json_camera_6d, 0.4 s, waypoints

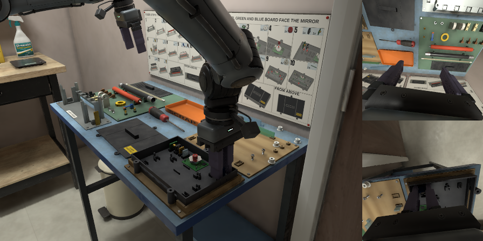R 90 111 605, 6 92 39, -76 29 -58, 20. L -158 -255 935, 20 85 50, -53 -34 78, 94. Base. Camera 385, -3 -91 -41
{"right": {"position": [0.090, 0.111, 0.605], "rotation": [0.643, 0.259, -0.721, -0.763, 0.294, -0.575], "gripper": 0.020}, "left": {"position": [-0.158, -0.255, 0.935], "rotation": [-0.828, 0.413, -0.379, -0.526, -0.336, 0.781], "gripper": 0.094}, "base": [0.000, 0.000, 0.000]}

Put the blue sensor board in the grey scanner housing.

{"right": {"position": [0.090, 0.110, 0.604], "rotation": [0.643, 0.259, -0.721, -0.763, 0.295, -0.575], "gripper": 0.016}, "left": {"position": [-0.158, -0.255, 0.935], "rotation": [-0.828, 0.408, -0.383, -0.528, -0.342, 0.777], "gripper": 0.094}, "base": [0.000, 0.000, 0.000]}
